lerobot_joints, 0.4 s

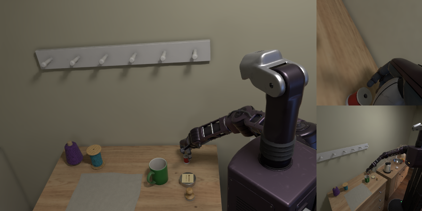R joints 66 28 -111 46 -130 27 -110, 630 -253 45, 0 0 -100, 97 -22 0, 27, tips 13 12 104, 13 65 105, 5 37 62, -8 34 55, -18 33 50. Torso joints 946. Camera -202 457 1059, 68 -48 -55, -63 -77 -11
{"j1.pos": 66.0, "j2.pos": 28.2, "j3.pos": -111.4, "j4.pos": 46.2, "j5.pos": -129.5, "j6.pos": 27.0, "j7.pos": -110.0, "grip.pos": 33, "thumb_x.pos": 13.0, "thumb_y.pos": 11.7, "thumb_z.pos": 104.3, "index_x.pos": 12.7, "index_y.pos": 65.3, "index_z.pos": 105.2, "middle_x.pos": 5.3, "middle_y.pos": 36.7, "middle_z.pos": 61.5, "ring_x.pos": -8.3, "ring_y.pos": 33.7, "ring_z.pos": 54.6, "little_x.pos": -18.2, "little_y.pos": 32.9, "little_z.pos": 49.5, "t1.pos": 945.7}

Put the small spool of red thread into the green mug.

{"j1.pos": 66.2, "j2.pos": 28.4, "j3.pos": -111.4, "j4.pos": 46.4, "j5.pos": -129.4, "j6.pos": 27.1, "j7.pos": -110.1, "grip.pos": 37, "thumb_x.pos": 13.0, "thumb_y.pos": 11.0, "thumb_z.pos": 104.2, "index_x.pos": 12.8, "index_y.pos": 68.7, "index_z.pos": 105.5, "middle_x.pos": 5.2, "middle_y.pos": 37.2, "middle_z.pos": 62.4, "ring_x.pos": -8.3, "ring_y.pos": 33.8, "ring_z.pos": 55.5, "little_x.pos": -18.1, "little_y.pos": 32.4, "little_z.pos": 50.2, "t1.pos": 945.7}
